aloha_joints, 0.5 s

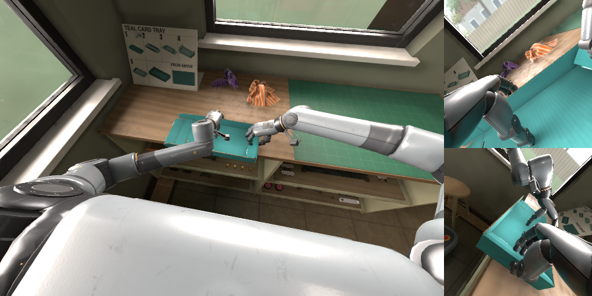R joints 59 61 -80 106 104 -37 -47, 499 -81 843, 0 6 -100, 3 100 6, 23, tips 17 29 122, 25 68 124, 6 70 124, -14 68 121. L joints 21 42 -57 106 -10 -57 75, 569 111 832, 26 -1 -97, -96 4 -26, 86, tips 17 5 123, 28 -98 125, 6 -98 125, -17 -98 121. Torso joints 684. Base. Head 10 60. Camera 114 11 1422, 49 9 -87, 17 -98 0
[0.360, 0.737, -0.989, 1.847, -0.176, -1.000, 1.306, 0.90, 0.017, 0.005, 0.123, 0.028, -0.098, 0.125, 0.006, -0.098, 0.125, -0.017, -0.098, 0.121, 1.038, 1.059, -1.397, 1.858, 1.820, -0.646, -0.816, 0.24, 0.017, 0.029, 0.122, 0.025, 0.068, 0.124, 0.006, 0.070, 0.124, -0.014, 0.068, 0.121, 0.684, 0.000, 0.000, 0.000, 0.175, 1.048]

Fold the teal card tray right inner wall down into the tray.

[0.354, 0.733, -0.993, 1.834, -0.192, -0.991, 1.316, 0.93, 0.018, 0.009, 0.123, 0.028, -0.097, 0.125, 0.006, -0.098, 0.125, -0.017, -0.098, 0.121, 1.046, 1.044, -1.413, 1.846, 1.799, -0.652, -0.795, 0.22, 0.017, 0.030, 0.122, 0.025, 0.069, 0.124, 0.006, 0.069, 0.124, -0.015, 0.066, 0.121, 0.683, 0.000, 0.000, 0.001, 0.172, 1.046]
